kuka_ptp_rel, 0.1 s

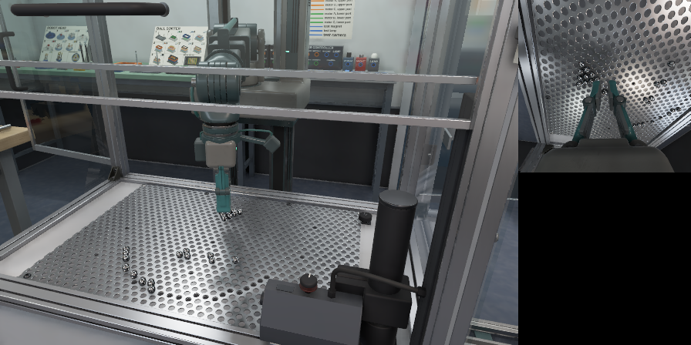R joints -16 87 75 75 0 -87 -92, 636 170 51, 0 0 -100, 95 31 0, 11. Torso joints 614. Camera 1221 408 382, -88 -25 -39, -27 96 0

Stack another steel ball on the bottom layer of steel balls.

PTP_REL {A1 -0.27, A2 -0.18, A3 -4.3, A4 -4.3, A5 0.14, A6 0.16, A7 0.28}
GRIP(9.0)
